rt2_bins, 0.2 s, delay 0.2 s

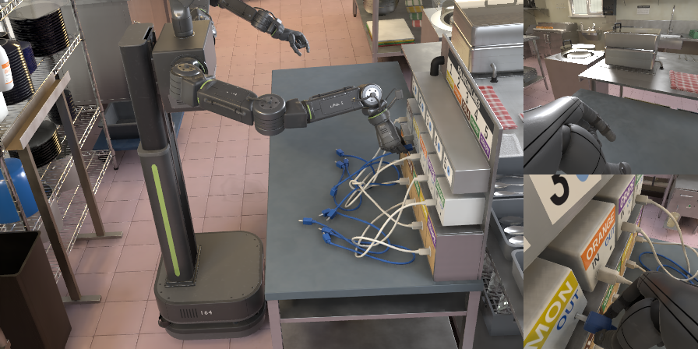R 721 -349 190, 54 32 -78, 0 -92 -38, 5, tips 12 26 105, 14 49 106, 6 38 53, -9 36 47, -19 35 42. L 446 355 228, 42 -50 -76, -77 -64 0, 17, tips 13 -19 104, 13 -60 105, 5 -37 62, -8 -34 56, -18 -33 50. Base. Camera 412 -1928 1178, -7 83 -55, 100 2 -9

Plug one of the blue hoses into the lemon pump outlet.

0 127 128 128 128 128 128 255 128 128 128 128 128 128 128 128 128 128 128 128 128 128 128 128 128 128 128 128 128 201 128 128 128 128 128 128 128 128 128 128 128 128 128 128 128 128 128 128
